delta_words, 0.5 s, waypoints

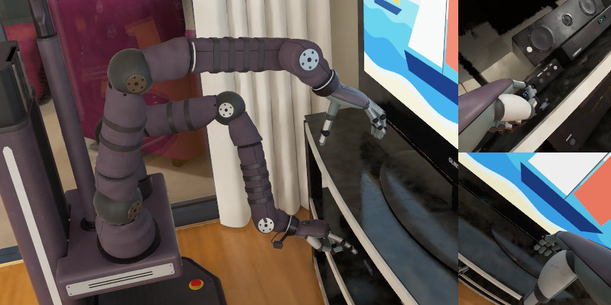R 208 673 1273, 0 100 0, 98 0 19, 114, tips 15 -24 137, 21 109 141, 4 109 141, -13 110 136, -28 111 118. L 183 1200 1481, 46 88 -7, -87 47 13, 0, tips 34 -88 105, 30 -117 140, 5 -31 67, -9 -29 61, -22 -31 56. Camera 1534, -6 47 88, 99 12 0

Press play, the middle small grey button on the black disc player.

R right 0 tipaway 0 L right 40 down 3 near 78 tipaway 0t501500501i500499500m500500500r500500501l500500500
